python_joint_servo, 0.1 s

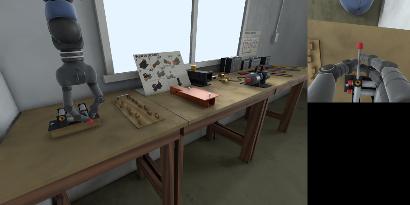R joints 106 -2 -108 94 -70 14 84, 667 234 104, 1 0 -100, -23 97 0, 2, tips 0 -12 175, 15 12 178, -15 12 178. Torso joints 705. Camera 177 155 311, 88 -30 -37, -34 -94 -5
arm.servo_j([1.848, -0.042, -1.886, 1.645, -1.224, 0.242, 1.457])
arm.gripper.move(0.002)
arm.move_thumb(0.000, -0.012, 0.175)
arm.move_index(0.015, 0.012, 0.178)
arm.move_middle(-0.015, 0.012, 0.178)
torso.move(0.705)

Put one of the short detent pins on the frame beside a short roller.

arm.servo_j([1.827, -0.056, -1.894, 1.609, -1.222, 0.239, 1.467])
arm.gripper.move(0.000)
arm.move_thumb(0.000, 0.007, 0.166)
arm.move_index(0.015, -0.004, 0.170)
arm.move_middle(-0.015, -0.005, 0.170)
